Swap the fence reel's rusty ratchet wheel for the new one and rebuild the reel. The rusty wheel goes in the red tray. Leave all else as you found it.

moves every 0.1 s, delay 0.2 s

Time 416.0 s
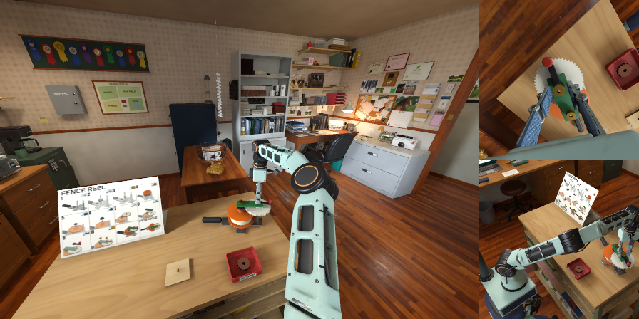C523 R524628425500600500498500400038e548555340

R500500500500449500500e506509502
R500500500500449500500e505508502
R500500501500449500500e505506502
R500500501500453500500e504505502
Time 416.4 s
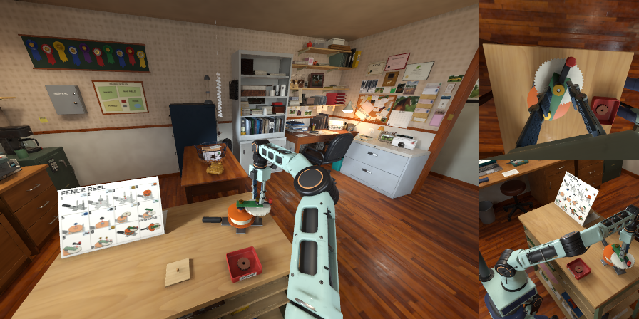C523 R524628425500600500568500427038e551558341

R500501500500470500500e502504501
hold
hold
hold
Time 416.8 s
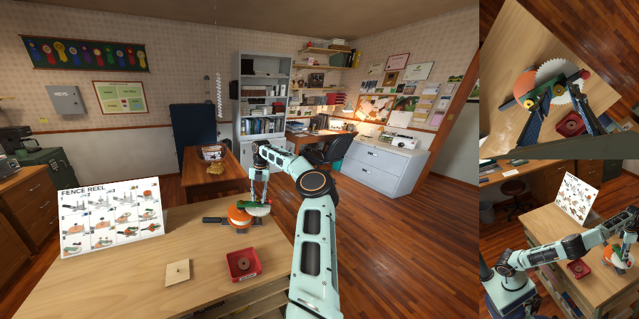C523 R524628425500600500596500473038e552561342

R500500500500500500475
hold
hold
hold
hold
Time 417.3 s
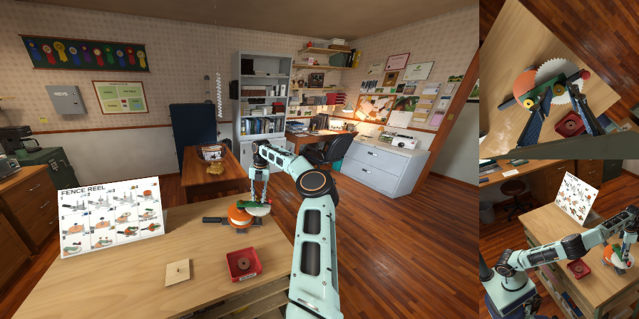C523 R524628425500600500596500473031e552561342

hold
hold
hold
R500500500500522500500
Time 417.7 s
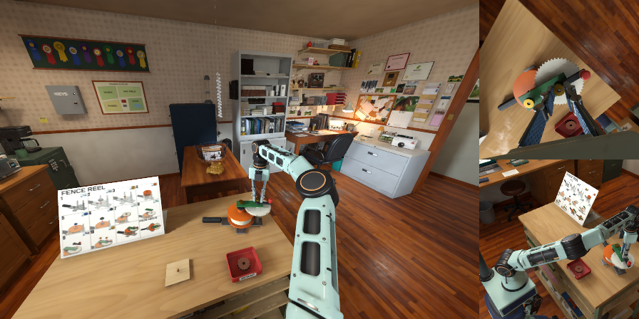C523 R524628425500600500596500473024e552561342

R500499500500543500500
R500499500500550500500
R500499500500551500500e496495499
R500499500500551500500e497496499
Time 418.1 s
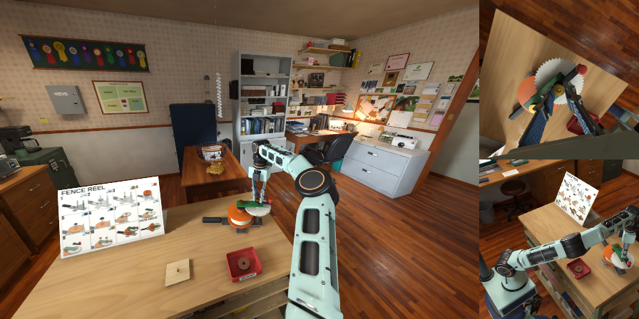C523 R524628425500600500583500445023e551559342

R500499500500551500500e495494499
R500499500500551500500e494493499
R500499500500551500500e494493498
R500499500500551500500e494494499
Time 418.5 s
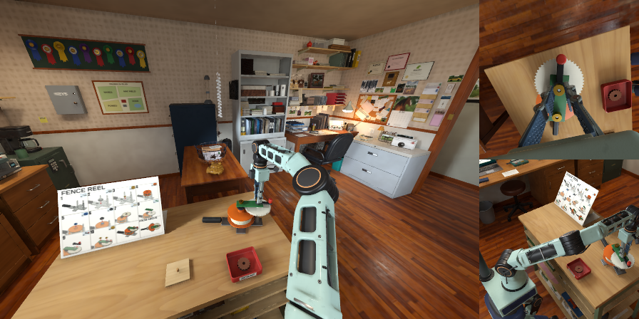C523 R524628425500600500512500401023e549556341

R500499500500552500500e494494499
R500499500500552500500e493494499
R500500500500551500500e493494499
R500500500500551500500e493494499
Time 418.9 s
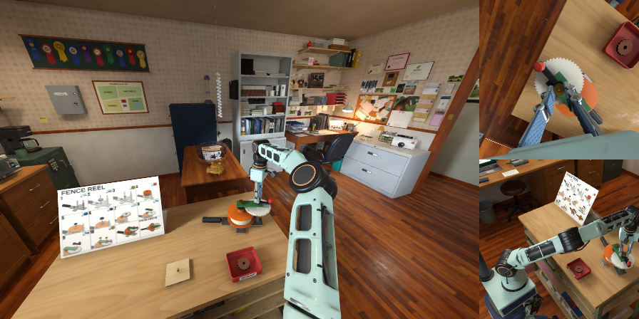C523 R524628425500600500448500415023e547554340

R500500499500551500500e493494499
R500500499500551500500e493494499
R500500499500551500500e493494499
R500500499500552500500e492494499
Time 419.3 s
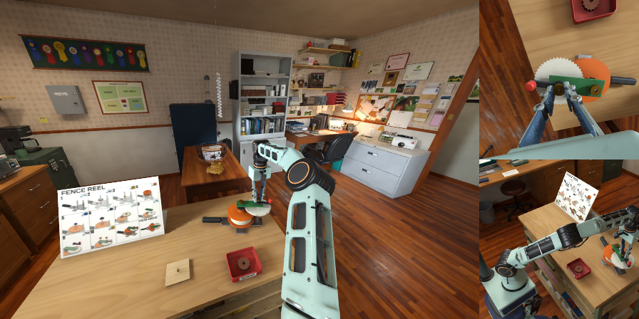C523 R524628425500600500403500475023e544551339

R500500499499551500500e492495499
R500500499500551500500e492495499
R500500499500551500500e492495499
R499500499500551500500e492496499
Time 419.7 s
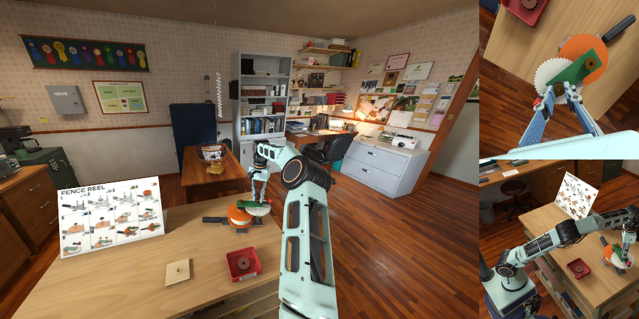C523 R524628425500600500413500549023e541549339

R499500499500552500500
R499500499500552500500
R499500499500551500500
R499500499500551500500
